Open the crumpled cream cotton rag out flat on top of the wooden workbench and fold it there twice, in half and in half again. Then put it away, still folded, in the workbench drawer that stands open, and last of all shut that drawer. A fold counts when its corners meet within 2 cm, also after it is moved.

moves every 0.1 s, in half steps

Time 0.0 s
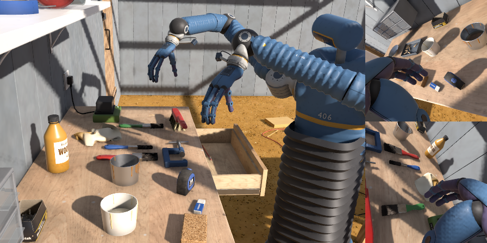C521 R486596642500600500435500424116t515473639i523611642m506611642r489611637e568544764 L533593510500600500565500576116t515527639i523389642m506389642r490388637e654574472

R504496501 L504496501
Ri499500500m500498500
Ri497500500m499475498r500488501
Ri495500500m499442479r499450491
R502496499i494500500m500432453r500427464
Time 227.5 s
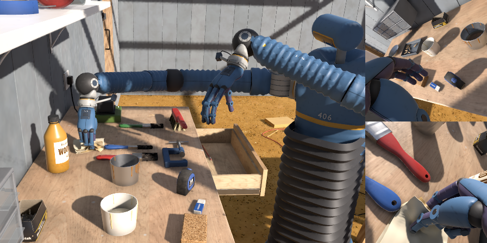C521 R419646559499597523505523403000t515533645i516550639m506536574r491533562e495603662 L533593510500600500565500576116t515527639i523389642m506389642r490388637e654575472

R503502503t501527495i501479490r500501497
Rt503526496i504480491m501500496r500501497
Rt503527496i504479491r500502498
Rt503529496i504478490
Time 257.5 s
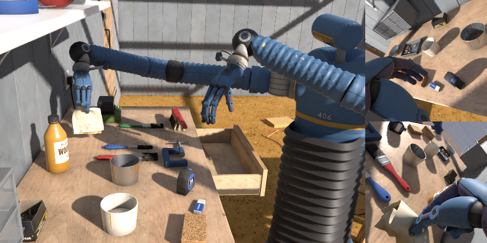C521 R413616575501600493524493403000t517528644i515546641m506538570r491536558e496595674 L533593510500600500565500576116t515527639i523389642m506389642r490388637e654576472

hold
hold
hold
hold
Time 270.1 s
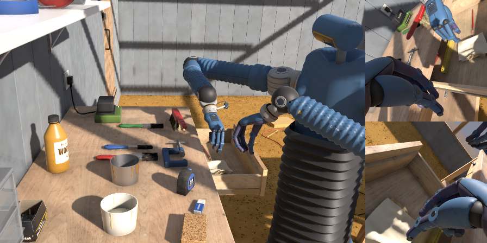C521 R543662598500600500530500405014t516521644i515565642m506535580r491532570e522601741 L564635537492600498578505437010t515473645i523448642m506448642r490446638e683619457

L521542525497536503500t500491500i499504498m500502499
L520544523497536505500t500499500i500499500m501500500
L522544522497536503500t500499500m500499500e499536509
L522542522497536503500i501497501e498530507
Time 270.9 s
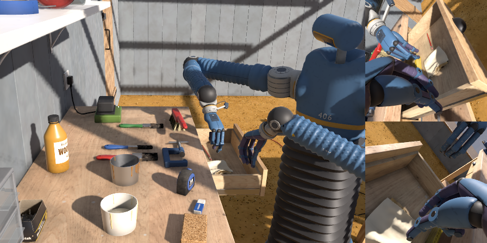C521 R543662598500600500530500405014t516521644i515565642m506535580r491532570e522601741 L571653545486599499540505409008t515470644i523447642m506447642r490446638e684632459

L505500503
hold
hold
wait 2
L504494501
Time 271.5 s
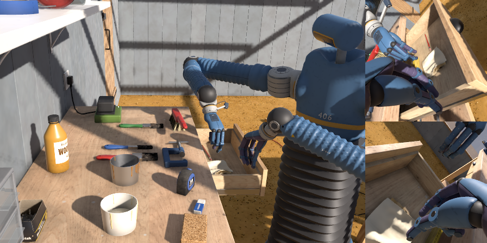C521 R543662598500600500530500405014t516521644i515565642m506535580r491532570e522601741 L571653546486599499539504408008t515470644i523447642m506447642r490446638e684632459

hold
hold
hold
R516510491502502499500
R531528479
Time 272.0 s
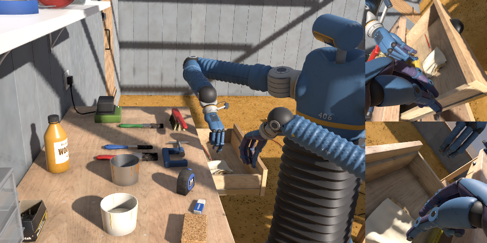C521 R544663598500600500529500404014t516521644i515565642m506535580r491532570e521601740 L572653546486599499540504408008t515470644i523447642m506447642r490446638e684631459

R550548467503504501500
R562562459503504501500e454530429
R555562463503504501500e458526429
R538552475
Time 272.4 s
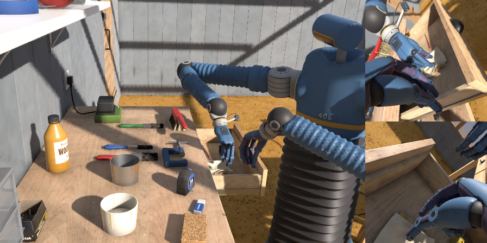C521 R554676590500600502527502404014t516521644i515565642m506535580r491532570e513607727 L571653546486599499539504408008t515470644i523447642m506447642r490446638e684632459

R522544489
R508538498
R503526501
R503516501
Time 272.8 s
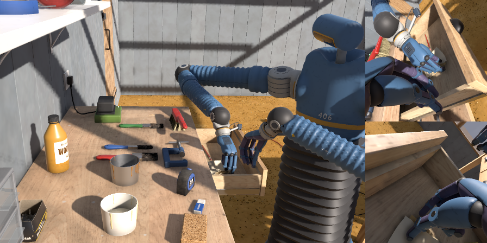C521 R557684589500600502526502404014t516521644i515565642m506535580r491532570e511610723 L572653546486599499540504408008t515470644i523447642m506447642r490446638e684631459

R502506499
Rt499496499
Rt498496500m501500500
R501504502t498495500
R501504502503500501500t498497500i500498500
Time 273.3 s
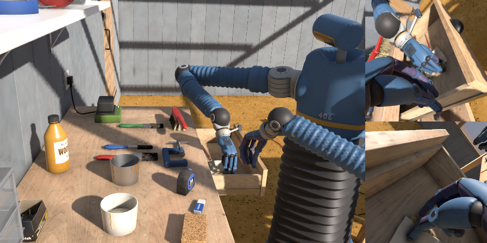C521 R557685588499600502526502404015t516520645i515565642m506534580r491532570e511610723 L572653546486599499540504408008t515470644i523447642m506447642r490446638e684632459

R502508499512500505500t497497500
R501510497521500506500t498500500
R500510500516500505500t499501500i500499500
R499508504507500502500t499507500i500494498m500500499r500500499 L502496499
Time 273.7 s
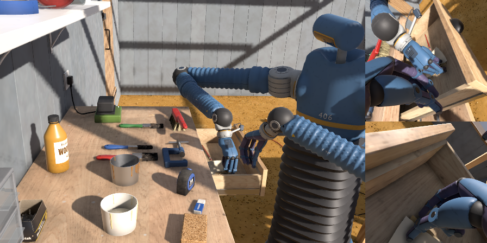C521 R557685588496599513526513404014t516520645i516563641m506534580r491532570e508612716 L571653546486599499539504408008t515470644i523447642m506447642r490446638e684632460

R499508511t499516500i501486496m500500496r500501497
R499508511t499518500i501485495r500500496 L503496501
R499506509t500526499i502481493m501500496r500500496
R500506506t501531496i502482492m501500496r500501496
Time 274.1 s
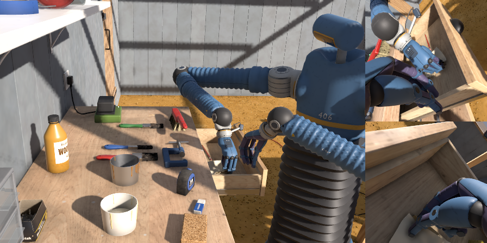C521 R556685590496599514526514405000t516528645i517547636m506535577r491532566e508611718 L571653546486599499540504408008t515470644i523447642m506447642r490446638e684632460

R499508504t501530496i502485494r500501496
R499508504t501530496i502485494m500500496r500501497
R500506506497500499500t501530496i502483493m500500496r500501497
R500508506t500530495r500501497
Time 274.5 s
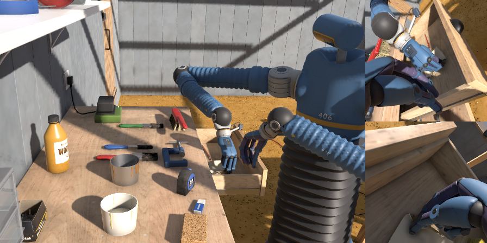C521 R556685591496599514526514405000t517531645i518547638m506535575r491533562e509611719 L572653546486599499540504408008t515470644i523447642m506447642r490446638e684632459

Rt500530495i501482491m500500496r500501497
R501506504498500501500i500481491r500501497
R501500504t500530495m501500496r500502498
R501494504i501480490
